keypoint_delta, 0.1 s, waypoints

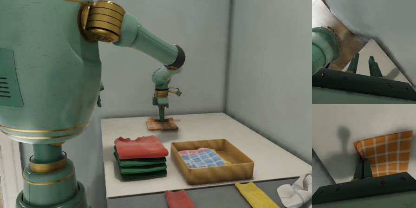R 32 405 1338, 3 100 0, 15 0 -99, 3. L -288 335 1318, 14 95 27, 69 -29 66, 30. Base. Camera 1222, 0 24 97, 100 -1 0

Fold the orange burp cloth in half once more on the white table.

R501481496499501503500500494 L499500500502500500502500500
